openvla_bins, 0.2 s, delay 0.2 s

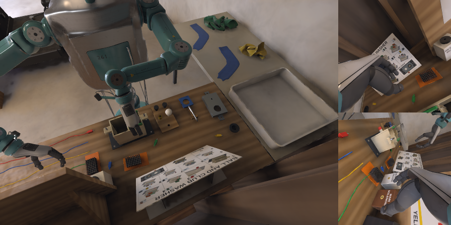R -506 226 679, 12 84 53, 98 -19 7, 77, tips 15 1 124, 21 93 126, 5 92 125. L -145 67 667, 3 51 86, -48 -75 46, 28, tips 15 -25 124, 21 -68 125, 4 -69 125. Base. Camera 863, 0 -51 -86

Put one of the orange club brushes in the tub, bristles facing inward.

142 126 135 144 118 126 205 128 128 128 128 128 128 128 128 128 128 128 128 128 128 128 75 128 128 128 128 128 128 128 128 128 129 126 128
